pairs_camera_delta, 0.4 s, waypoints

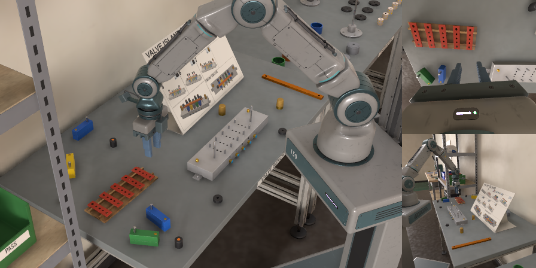R -137 40 1590, 0 79 62, 47 -55 69, 36. Base. Camera 1148, 0 -79 -62

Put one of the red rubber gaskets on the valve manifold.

position x=-33 y=+37 z=+92 rotation rx=-0.2 ry=+7.9 rz=+6.7 | base forward=+0 left=+0 turn_left=+0.0
